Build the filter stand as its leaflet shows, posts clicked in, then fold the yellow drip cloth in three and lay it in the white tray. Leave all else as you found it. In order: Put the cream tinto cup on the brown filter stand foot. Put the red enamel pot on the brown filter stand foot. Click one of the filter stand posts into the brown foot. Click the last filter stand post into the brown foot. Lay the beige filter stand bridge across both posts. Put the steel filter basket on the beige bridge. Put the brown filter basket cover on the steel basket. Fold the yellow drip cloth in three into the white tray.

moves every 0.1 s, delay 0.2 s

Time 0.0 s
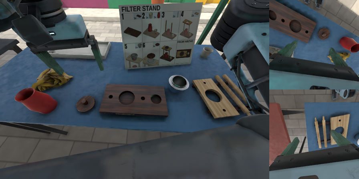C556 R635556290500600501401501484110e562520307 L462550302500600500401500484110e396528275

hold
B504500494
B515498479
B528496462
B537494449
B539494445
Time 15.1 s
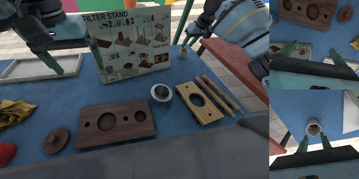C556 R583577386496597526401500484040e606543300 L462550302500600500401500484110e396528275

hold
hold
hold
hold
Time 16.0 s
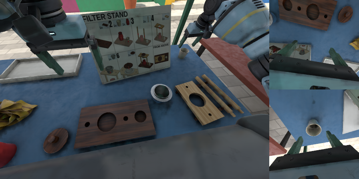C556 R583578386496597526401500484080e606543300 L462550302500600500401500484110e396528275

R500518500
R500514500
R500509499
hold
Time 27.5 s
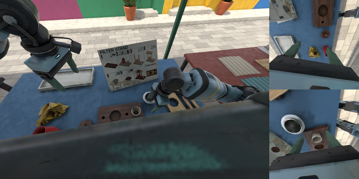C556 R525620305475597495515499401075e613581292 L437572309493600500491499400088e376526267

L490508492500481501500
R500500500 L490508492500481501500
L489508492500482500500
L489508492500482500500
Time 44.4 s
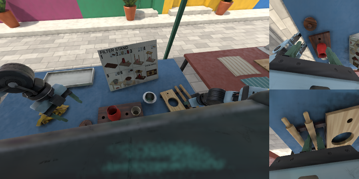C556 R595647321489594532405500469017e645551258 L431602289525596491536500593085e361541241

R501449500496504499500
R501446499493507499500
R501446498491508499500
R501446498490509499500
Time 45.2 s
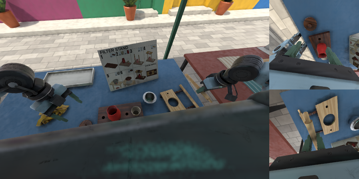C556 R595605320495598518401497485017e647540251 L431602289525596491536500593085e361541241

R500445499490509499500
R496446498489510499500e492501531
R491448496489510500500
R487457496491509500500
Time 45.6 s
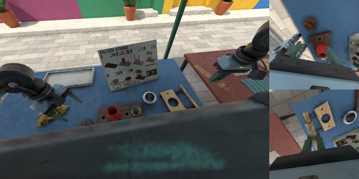C556 R595581319497600505400497498017e645541258 L431602289525596491536500593085e361541241

R484472496492507500500e489493526
R482480497493506501500e491487519
R482480496494506501500e492481514
R471480493493508502500e489483518
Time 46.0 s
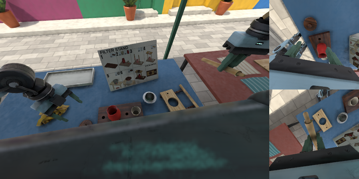C556 R590563317496600491401497511017e641540271 L431603289525596491536500593085e361541241

R456482490491510504500e484488526
R447488489490509504500e480490530
R444494489491509505500e479491528
R443497488492509506500
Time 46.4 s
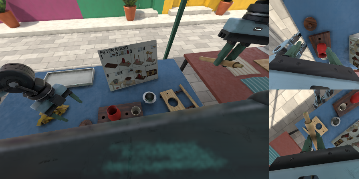C556 R577554314491598481403496523017e635533280 L431603289525596491536500593085e360541241

R444499488492508506500
R443499488492508505500
R442500488492509505500
R443500489492509506500e473494522
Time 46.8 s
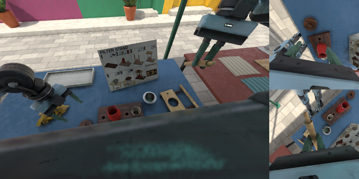C556 R552552309482594470407494536017e626529292 L431602289525596491536500593085e361541241

R443499489492508506500
R443498489493508506500
R442499489492509506500
R442498489492509506500
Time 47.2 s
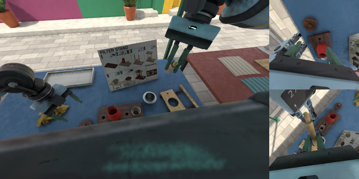C556 R527552304472588462413493548017e613527302 L431602289525596491536500593085e361541241

R443498489492509506500e465499517
R443499489493509506500e465499515
R443499490493509506500e462501514
R443499490492508506500e462501512
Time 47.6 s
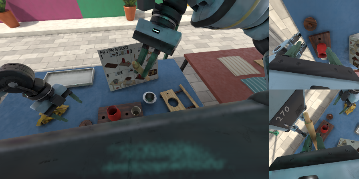C556 R502551299460581456420494560017e598526311 L431602289525596491536500593085e361541241

R442500490492509506500
R443505491492510507500
R445513491491511508500
R452524492491512509500
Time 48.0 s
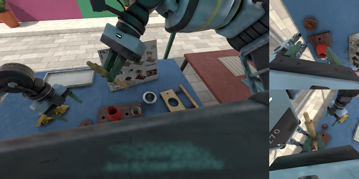C556 R478551294449572453429496570017e581526316 L431602289525596491536500593085e361541241

R460534494492512510500e486527504
R472544497493512511500e496532503
R482549499494512511500e503536501
R490552501494511510500e508540499
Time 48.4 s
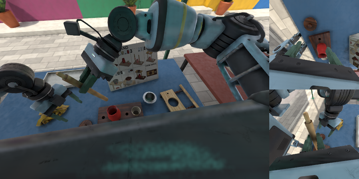C556 R457561291434559454442499582017e570535319 L431602289525596491536500593085e361541241

R495552501495510510500e509540497
R498553501496509509500
R499550501496509508500
R499539502497507506500
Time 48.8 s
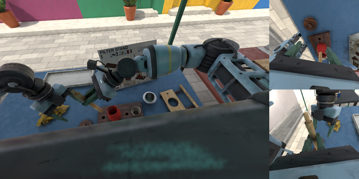C556 R451583291419545462456499590017e572551319 L431602289525596491536499593085e361541241

R499527501498505504500
R500514501499503502500
R500506501
hold
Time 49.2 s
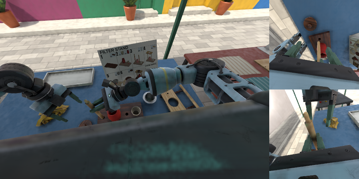C556 R451601291412535468466499594017e574567315 L431602289525596491536499593085e361541241

hold
hold
R500500500
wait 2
R498504503499500500500
R496508506
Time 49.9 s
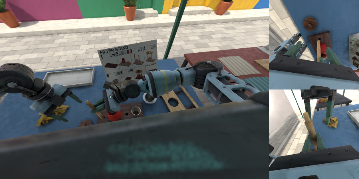C556 R451602291411534469467499594017e575568315 L431602289525596491536500593085e361541241

R497510505
R498510504
R499509502
R500508500
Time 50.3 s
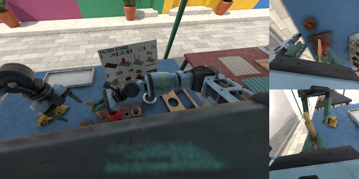C556 R450605293411534469467500594017e574573313 L431602289525596491536500593085e361541241

R500508500
R500509500
R500509500
R500509500
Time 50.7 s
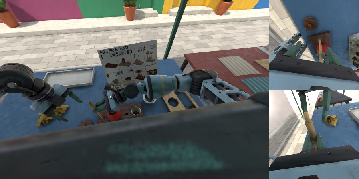C556 R449609294411534469467500594017e574577311 L431602289525596491536500593085e361541241

R500511500
R500514500
R500514500500501498500
hold
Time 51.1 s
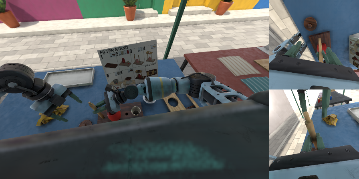C556 R449611294411533469467500594017e574580310 L431602289525596491536500593085e360541241

hold
hold
R500504500
R500499500
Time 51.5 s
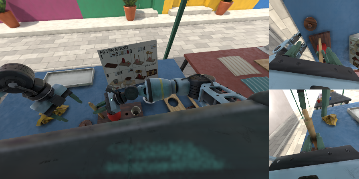C556 R449612294410532469468500595017e574581309 L431602289525596491536500593085e360541241

R500498500
hold
hold
hold
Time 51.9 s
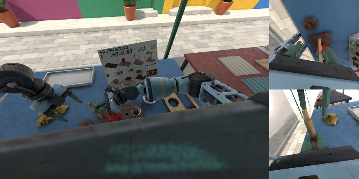C556 R449612293411534469468501595017e574579310 L431602289525596491536500593085e361541241

R500498500500500500523
hold
hold
hold
R502500501
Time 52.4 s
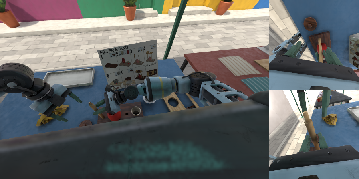C556 R449611293411534469468500595035e574578311 L431602289525596491536499593085e361540241

R512495504
R523489508500499500495
R536485512502498499500
R544486513504497498500e540485495
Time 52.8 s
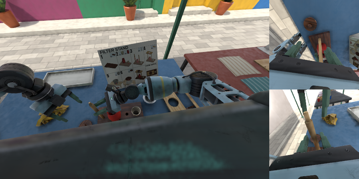C556 R450611294411534469467501595040e576578311 L431602289525596491536500593085e361541241

R546494511508494496500
R545505508512490494500
R544511506514489493500
R544511506514489493500
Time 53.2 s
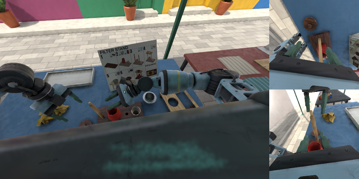C556 R469605299414539467463495593039e592573309 L431602289525596491536499593085e360541241

R545512506514489493500
R545512507514488494500
R544511507514488493500e523485491
R544511507514489493500e522484491
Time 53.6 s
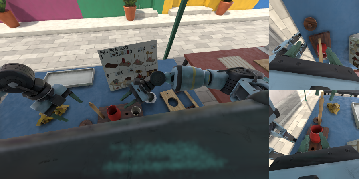C556 R486609302423553464449483584035e605568305 L431603289525596491536500593085e361541241

R544511508513489493500e522486489
R544511508513489493500e521488488
R544510508514489493500e520487486
R544511508514489493500
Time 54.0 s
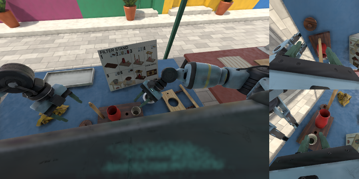C556 R508614305437569465432472568035e615562300 L431602289525596491536500593085e361541241

R544509509514489493500
R544511508513489493500
R544510509514489493500
R544509509514489493500
